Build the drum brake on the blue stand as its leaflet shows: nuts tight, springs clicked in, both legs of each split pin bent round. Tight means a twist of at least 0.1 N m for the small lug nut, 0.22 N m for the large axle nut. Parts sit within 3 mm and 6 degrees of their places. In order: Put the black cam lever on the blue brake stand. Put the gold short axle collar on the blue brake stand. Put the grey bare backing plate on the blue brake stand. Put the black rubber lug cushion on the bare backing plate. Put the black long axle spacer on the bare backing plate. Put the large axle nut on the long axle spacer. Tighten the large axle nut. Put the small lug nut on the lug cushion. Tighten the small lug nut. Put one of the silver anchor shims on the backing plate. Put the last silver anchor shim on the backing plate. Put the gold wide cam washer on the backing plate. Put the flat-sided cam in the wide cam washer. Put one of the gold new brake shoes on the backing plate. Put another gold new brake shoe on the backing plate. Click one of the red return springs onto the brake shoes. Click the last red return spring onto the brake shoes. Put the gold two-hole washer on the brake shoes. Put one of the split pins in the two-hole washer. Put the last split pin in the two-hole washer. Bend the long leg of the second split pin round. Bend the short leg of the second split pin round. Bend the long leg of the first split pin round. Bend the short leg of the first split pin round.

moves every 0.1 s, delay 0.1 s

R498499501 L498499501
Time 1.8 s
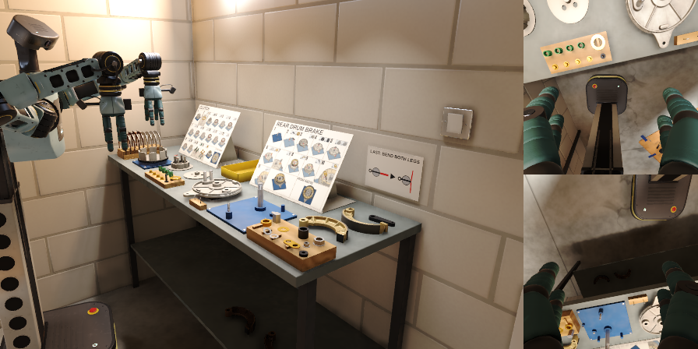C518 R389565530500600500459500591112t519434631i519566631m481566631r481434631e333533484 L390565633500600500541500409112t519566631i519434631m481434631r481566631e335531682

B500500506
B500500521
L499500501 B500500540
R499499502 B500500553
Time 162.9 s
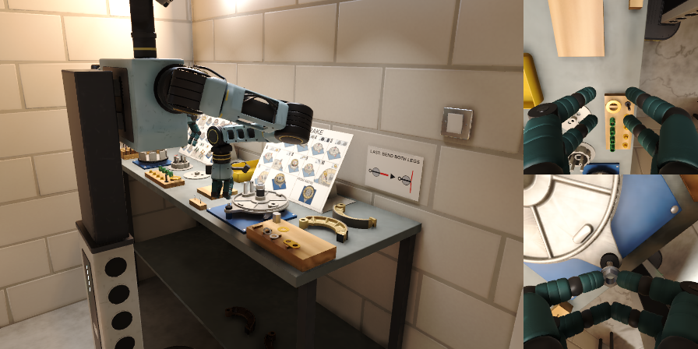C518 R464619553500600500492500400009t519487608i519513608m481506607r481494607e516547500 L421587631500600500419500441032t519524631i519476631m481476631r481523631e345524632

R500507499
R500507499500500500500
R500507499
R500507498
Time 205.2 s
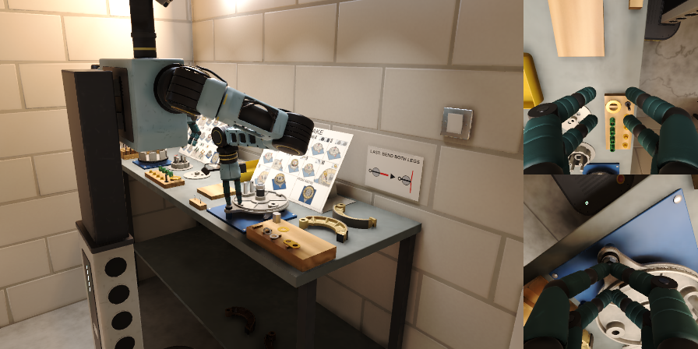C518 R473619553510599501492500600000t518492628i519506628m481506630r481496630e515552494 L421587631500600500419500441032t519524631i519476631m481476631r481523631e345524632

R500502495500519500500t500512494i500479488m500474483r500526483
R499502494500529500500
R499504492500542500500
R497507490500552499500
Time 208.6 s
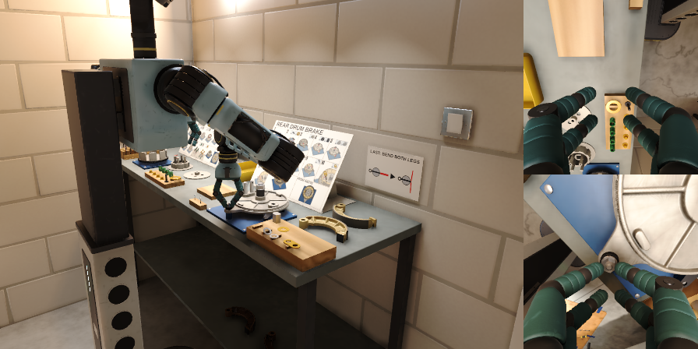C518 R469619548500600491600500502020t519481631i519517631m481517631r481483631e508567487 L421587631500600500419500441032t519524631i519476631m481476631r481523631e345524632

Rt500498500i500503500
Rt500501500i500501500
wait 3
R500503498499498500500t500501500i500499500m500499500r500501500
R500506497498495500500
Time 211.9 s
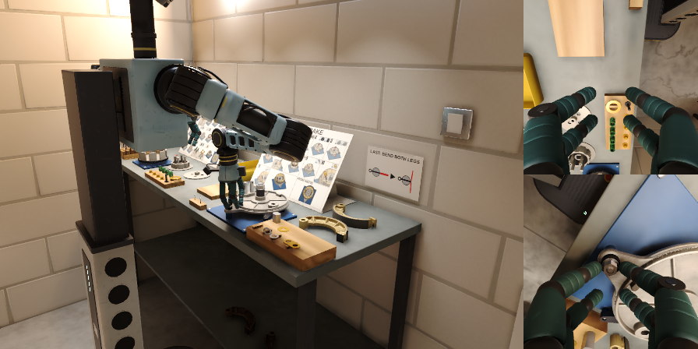C518 R473620552510599497526500597014t519484631i519515631m481516631r481484631e514556493 L421587631500600500419500441032t519524631i519476631m481476631r481523631e345524632

Rt500501500i500494500m500495500r500505500
Ri500499500m500495500r500505500
Ri500499499m500495500r500505500
Rm500495500r500505500
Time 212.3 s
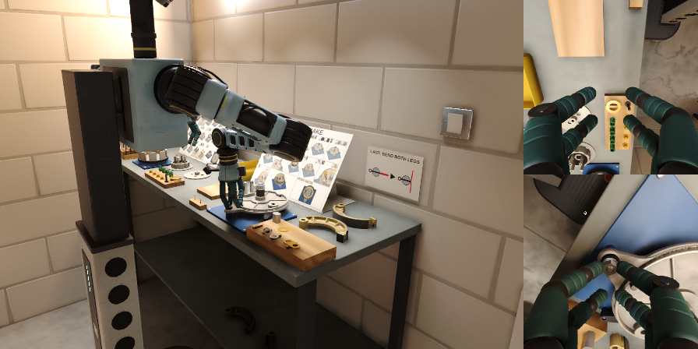C518 R473620552510599497526500596012t519485632i519514632m481510631r481491631e514556493 L421587631500600500419500441032t519524631i519476631m481476631r481523631e345524632

Rm500495500r500505500
Rt500504498i500493497m500495498r500504498
Rt500512495i500482492m500485492r500514492
Rt500518492i500472485m500476485r500524485
Rt500520490i500470482m500474482r500526482
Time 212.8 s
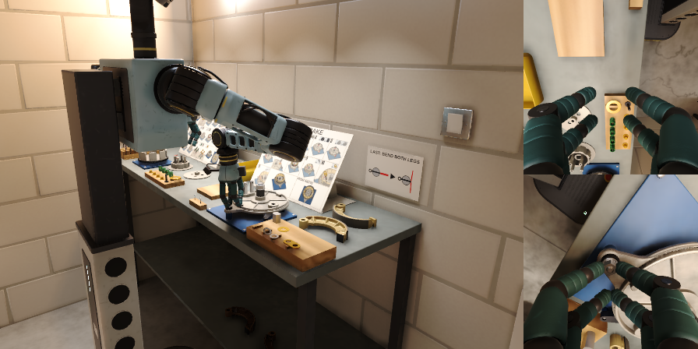C518 R473620552510599497526500596008t519487630i519511631m481505630r481495630e514556493 L421587631500600500419500441032t519524631i519476631m481476631r481523631e345524632

hold
Ri500471483
Rm500475484r500525484
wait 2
R500499498500504500500
R500499497500509500500
R499499496500519500500
R498499495500527500500
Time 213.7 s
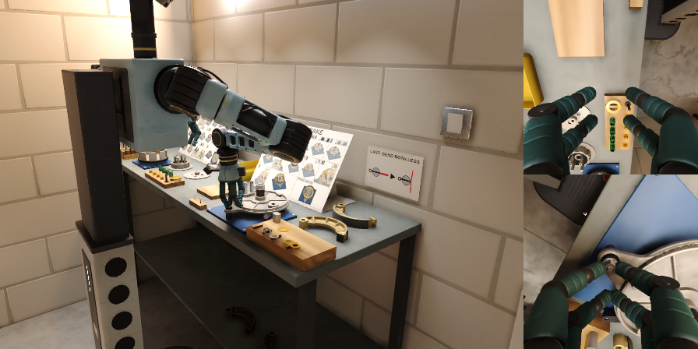C518 R472620551510599496538500593008t519487630i519511631m481505630r481495630e514557493 L421587631500600500419500441032t519524631i519476631m481476631r481523631e345524632

R498499494500532500500
R497499494500534500500
R496499494500537500500
R495499494500541500500e494511495
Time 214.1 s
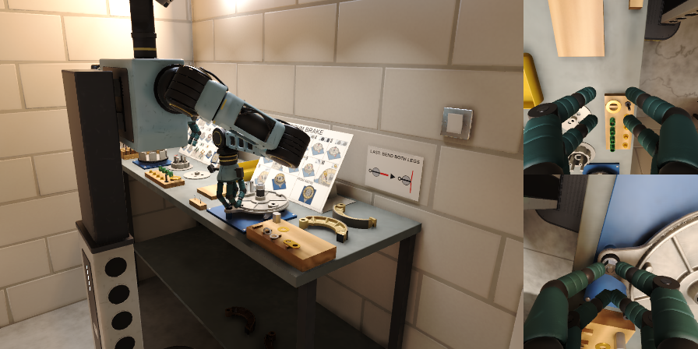C518 R472620550507599492569500572008t518487630i519512631m481505630r481495630e512560491 L421587631500600500419500441032t519524631i519476631m481476631r481523631e345524632

R495499494500542500500e494511495
R495500494500541500500e494510495
R497500493499537500500t500517492i500470482
R498500493500533500500
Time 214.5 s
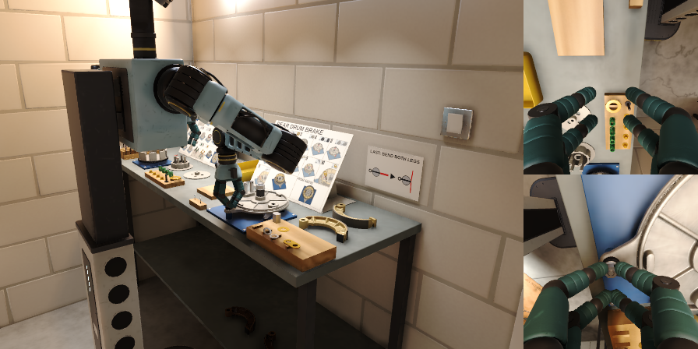C518 R469620550503599490593501536005t519490629i519511631m481505630r481495630e510564490 L420587631500600500419499441032t519524631i519476631m481476631r481523631e345524632

R499500493500526500500
R499501493499519499500
R500501492499512499500
hold
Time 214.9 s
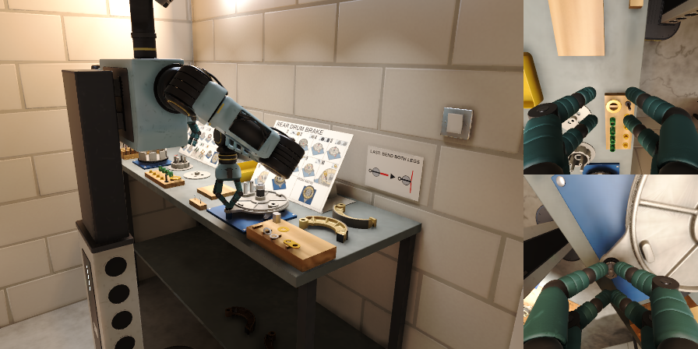C518 R469620550501599490598500517005t519490629i519511631m481505630r481495630e508566489 L421587631500600500419499441032t519524631i519476631m481476631r481523631e345524632

R501501492
hold
Rt499514493i500477485
hold
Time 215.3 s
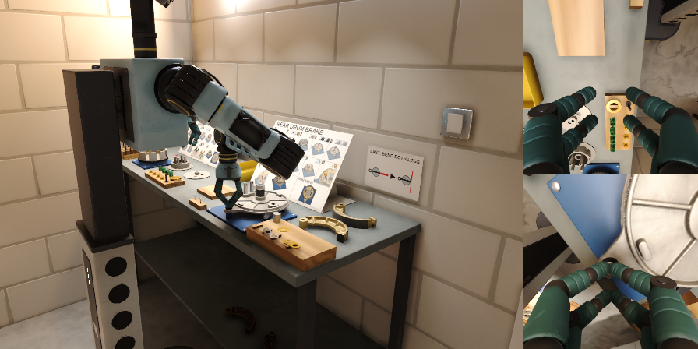C518 R469619550501600491599500514000t520492628i519506629m481505630r481495630e508566488 L421587631500600500419500441032t519524631i519476631m481476631r481523631e345524632

hold
R500500498500500500500
hold
hold
R500500497
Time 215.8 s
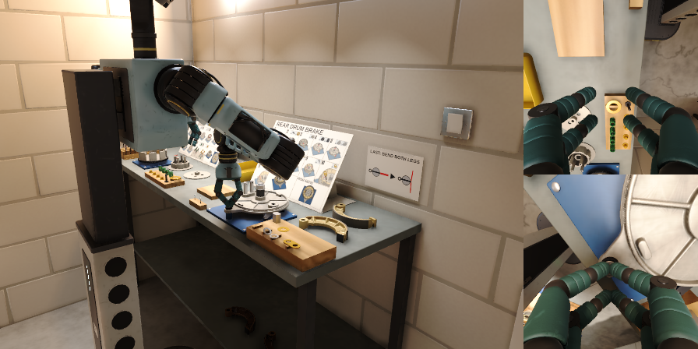C518 R469619550501600491599500514000t519492628i519506629m481505630r481495630e508566489 L421587631500600500419500441032t519524631i519476631m481476631r481523631e345524632

R500500499500500500500
hold
hold
hold
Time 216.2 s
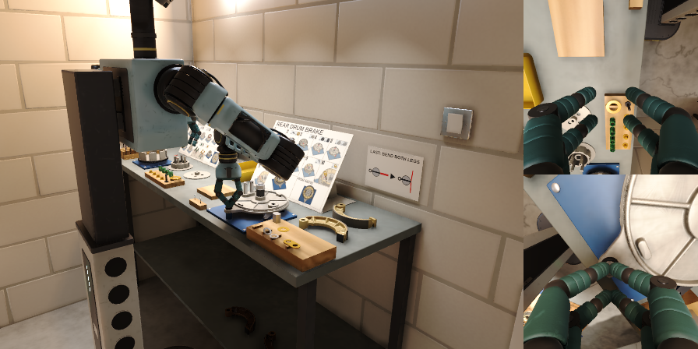C518 R469619550501600491599500513000t519492629i519506628m481505630r481495630e508566489 L421587631500600500419500441032t519524631i519476631m481476631r481523631e345524632

R500500499500500500500
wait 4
Rt499512494i500479488m500477486r500523486
Rt499504498i500491495m500490493r500510493
Rt500493502i500507501m500507500r500493500
Rt500489502i500514502m500514501r500486501
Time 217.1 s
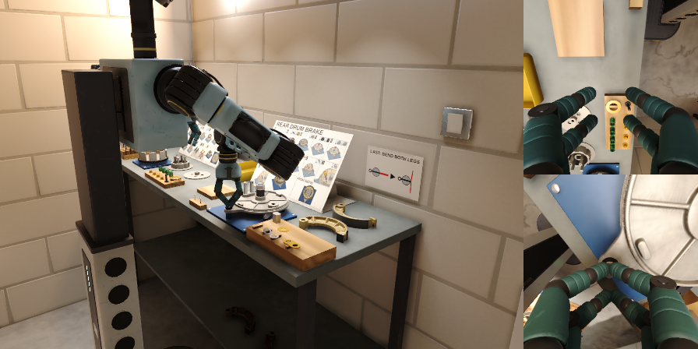C518 R469619550501600491599500513000t519491629i519506628m481507629r481494629e508566489 L421587631500600500419500441032t519524631i519476631m481476631r481523631e345524632

Rt500488503i500516503
Rt500491501
Rt500497501i500504501
Rt500501500
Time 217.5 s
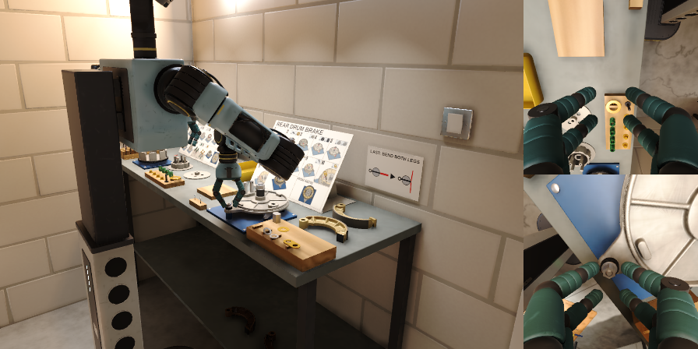C518 R469619550501600491599500513024t519480631i519520631m481519631r481481631e508566489 L421587631500600500419500441032t519524631i519476631m481476631r481523631e345524632

Rr500499500
Rt500501500
R500500497
R500502493498498500500
R500503492497498500500
R500502493497498500500
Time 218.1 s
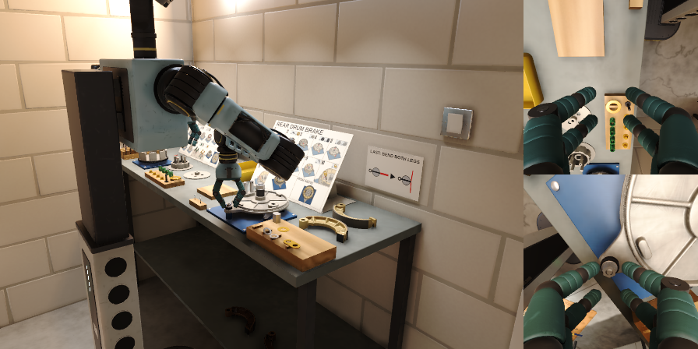C518 R469620549501599490599500514023t519480631i519520631m481519631r481481631e508566489 L421587631500600500419500441032t519524631i519476631m481476631r481523631e345524632

hold
R499500497
hold
hold
hold
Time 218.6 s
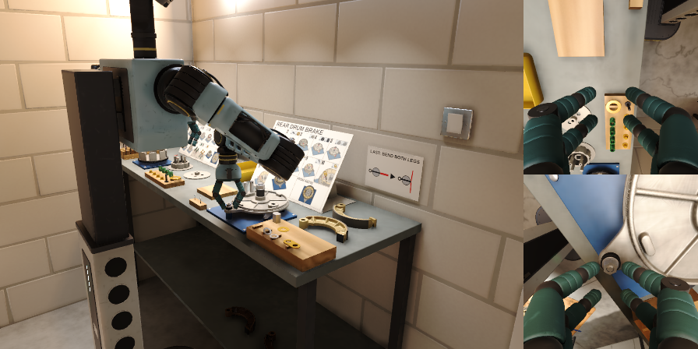C518 R469620548501599488599500515023t519480631i519520631m481519631r481481631e508566489 L421587631500600500419500441032t519524631i519476631m481476631r481523631e345524632

R500500499500501500500t500505500i500495500m500496500r500504500
R500501499500502500500m500495500
Rt500506500i500495500r500504500
Rt500506500i500495500m500495500r500504500
Rt500501500i500495500m500495500r500504500
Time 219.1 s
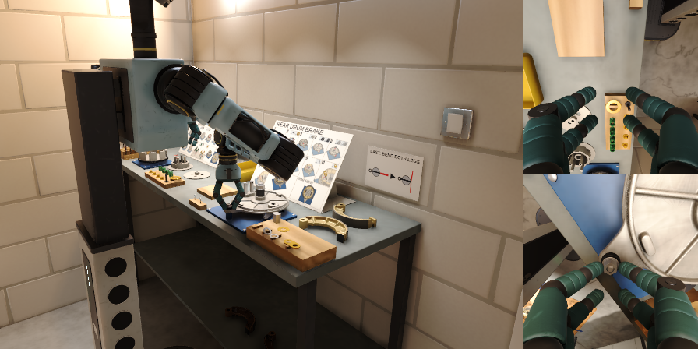C518 R469620548501599488599501514012t519486632i519514631m481514631r481485631e508567489 L421587631500600500419500441032t519524631i519476631m481476631r481523631e345524632

Ri500498500m500495500r500504500
Ri500500499m500495500r500504500
Rm500495500r500504500
Rm500495500r500504500
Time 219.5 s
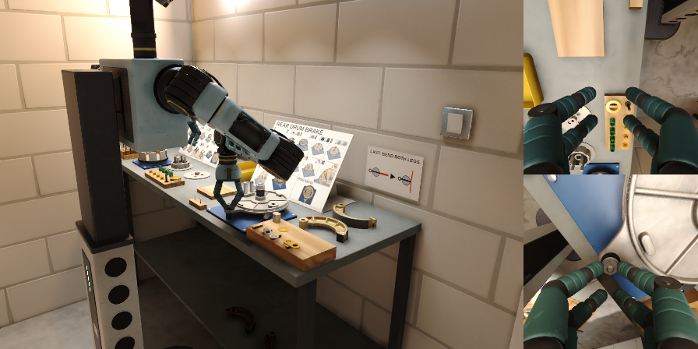C518 R469620548501599488599501514012t519485632i519514631m481509631r481489631e508567489 L421587631500600500419500441032t519524631i519476631m481476631r481523631e345524632

Rm500495500r500504500
Ri500501500m500497500r500504500
Rt500502499i500499500m500499499r500501499
Rt500509496i500488495m500488493r500511494
Rt500516492i500477489m500478486r500522487
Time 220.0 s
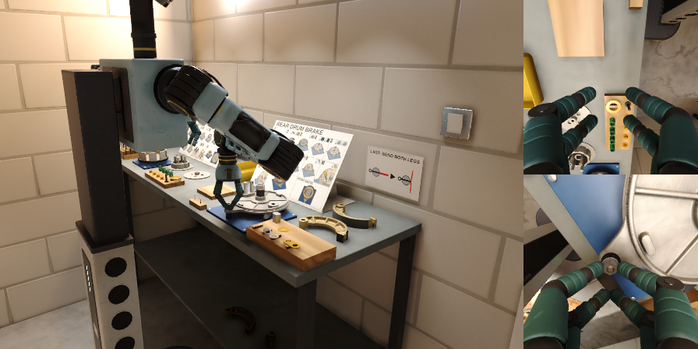C518 R469620548501599488599501514011t519487631i519513630m481505631r481493630e508567489 L421587631500600500419500441032t519524631i519476631m481476631r481523631e345524632

Rt500520490i500472485m500472482r500527483
hold
R499499498500503500500m500474483
R498499498500508500500
R498499498500513500500
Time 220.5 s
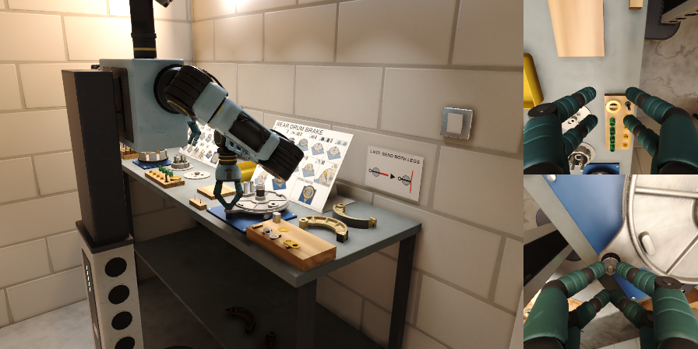C518 R469620548501599488600501509008t519488630i519512630m481504630r481494630e508567489 L421587631500600500419500441032t519524631i519476631m481476631r481523631e345524632

R497499499501516500500
R497499499501517500500
R497499499501517499500
R498499499500514499500
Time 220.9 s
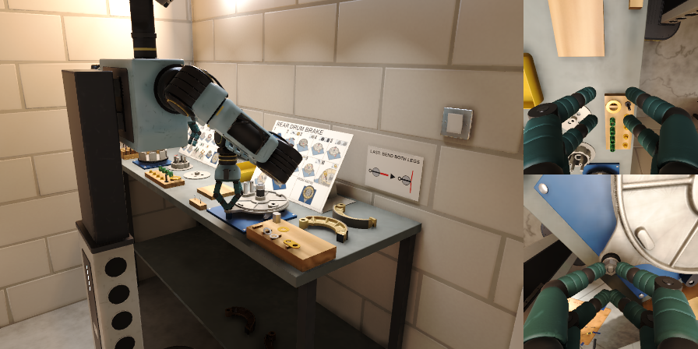C518 R468620548499599488600500491008t518488630i519512630m481504630r481494630e506569488 L421587631500600500419500441032t519524631i519476631m481476631r481523631e345524632

R499499499500509500500
hold
hold
hold
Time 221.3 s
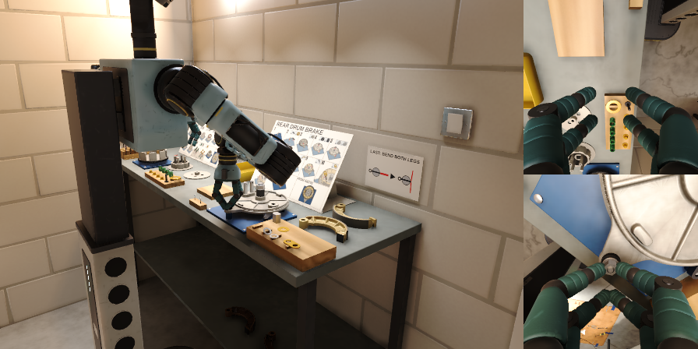C518 R468620548498599488599500486008t518488630i519512630m481504630r481494630e506569487 L421587631500600500419500441032t519524631i519476631m481476631r481523631e345524632

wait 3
R500499498
hold
hold
R500499498500503500500
R499499498500506500500
R499499498500508499500
R499499498500509499500
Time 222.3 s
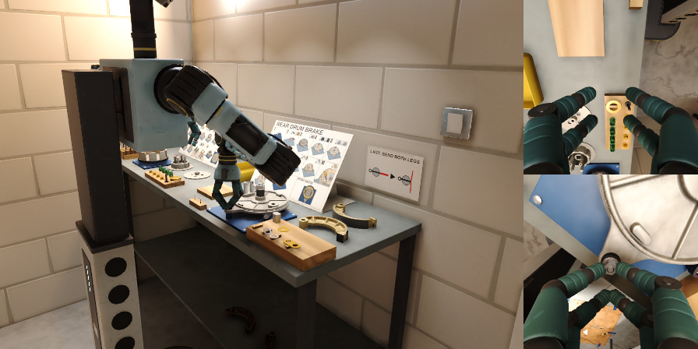C518 R468620548498599488598500482008t518488630i519512630m481504630r481494630e505570487 L421587631500600500419500441032t519524631i519476631m481476631r481523631e345524632

R499499498501509500500i499473485
R499499498501509500500i499473485
Ri499473484
R500499499500504500500i499473484
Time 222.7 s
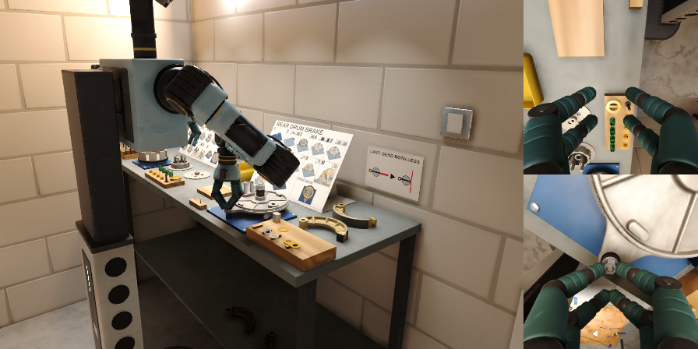C518 R467620548497599489596500473008t518488630i519512630m481504630r481494630e505571486 L421587631500600500419500441032t519524631i519476631m481476631r481523631e345524632

Ri499473484
Ri498473484
Ri498473484
Rt501518491i498473484
Ri498473484
Ri498473484
Ri498473485
Ri498473485
Rt501510496i499486493m500486492r500514493
Rt501500500i500500499m500501500r500501500
Rt500498500i500502500m500502500r500498500
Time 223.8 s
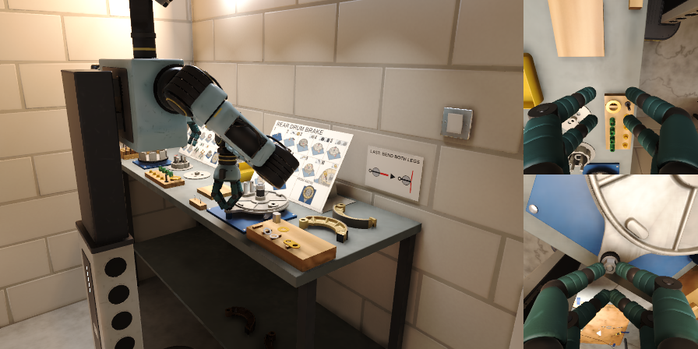C518 R467620548497599488596500472010t518487631i519513630m481505630r481493630e505571487 L421587631500600500419500441032t519524631i519476631m481476631r481523631e345524632

Rt500496500i500504500m500504500r500496500
Rt500493500i500508500m500512500r500489500
Rt500492500i500507501m500513501r500489501
Rt500496501i500504501
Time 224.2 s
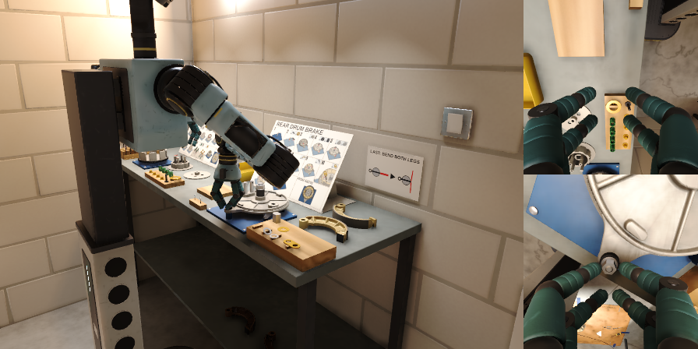C518 R467620548497599489596500472024t518479631i519520630m481514631r481485631e505571487 L421587631500600500419500441032t519524631i519476631m481476631r481523631e345524632

Rt501500500m500506500r500495500
Rm500503500
Rt500501500
Rr500499500
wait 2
R500499498500496500500
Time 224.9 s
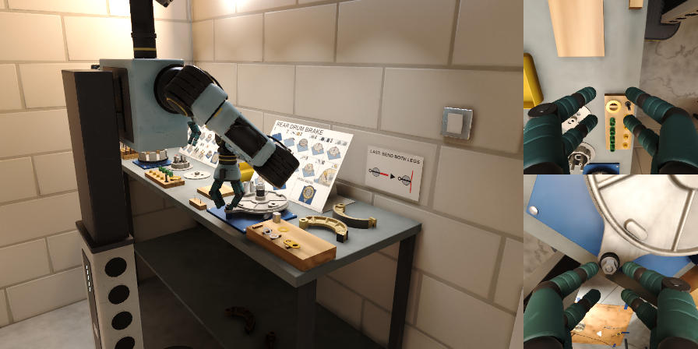C518 R467620548497599489596500472026t518479631i519521631m481520631r481480631e505571487 L421587631500600500419500441032t519524631i519476631m481476631r481523631e345524632

R501499499500491500500
R502500499501484500500
R502500499501479500500e507491504
R503500499501476500500
